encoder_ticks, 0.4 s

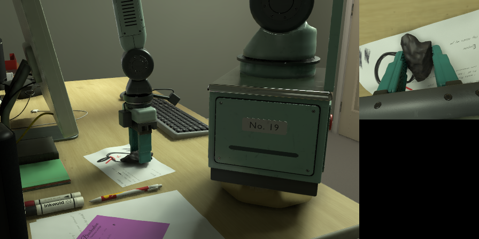R joints -6 53 -4 134 -27 -8 -20, 310 -17 762, 0 0 -100, -77 64 0, 41. Camera -102 788 1121, 34 -89 -29, -93 -36 0
1974,2649,1999,3576,1744,1960,1820,41

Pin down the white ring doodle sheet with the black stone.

1969,2669,1993,3568,1747,1948,1819,60
